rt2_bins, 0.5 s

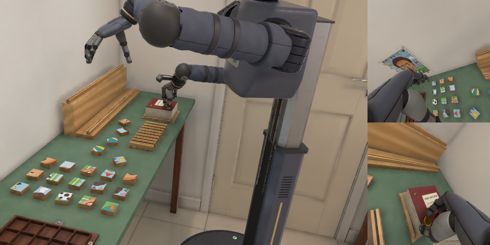R 264 -445 857, 0 0 -100, 32 -95 0, 13, tips 18 27 125, 15 64 125, 7 45 70, -10 42 62, -21 40 56. L 508 -29 1182, 0 0 -100, -100 0 0, 96, tips 15 12 123, 21 -106 124, 4 -106 125, -13 -107 122, -28 -104 102. Base. Camera 466 1025 1470, -17 -89 -42, -98 15 8

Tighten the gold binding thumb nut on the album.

0 128 128 128 128 128 128 251 117 136 128 139 121 127 128 128 128 128 128 128 128 128 128 128 128 128 128 128 128 0 128 128 128 128 128 128 128 128 128 128 128 128 128 128 128 128 128 128
